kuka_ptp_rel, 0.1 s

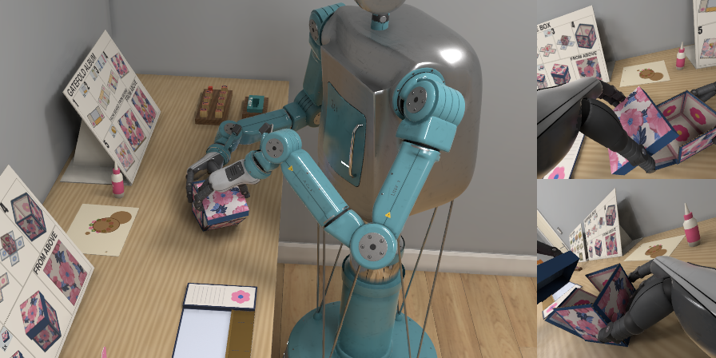R joints -2 21 -8 104 83 -40 9, 436 -110 38, 4 94 -34, 100 -4 0, 56, tips 18 -5 125, 21 95 127, 6 38 105. L joints 35 20 -43 125 20 -88 64, 445 27 121, -2 -42 -91, -100 1 2, 95, tips 15 12 123, 21 -98 125, 4 -99 125. Torso joints 300. Base. Camera 857 1322 1040, -32 -78 -54, -93 36 3

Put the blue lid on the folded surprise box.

R: GRIP(52.4)
L: PTP_REL {A1 0.04, A2 -0.11, A3 0.01, A4 -0.16, A5 0.19, A6 -0.05, A7 0.06}
L: GRIP(80.0)
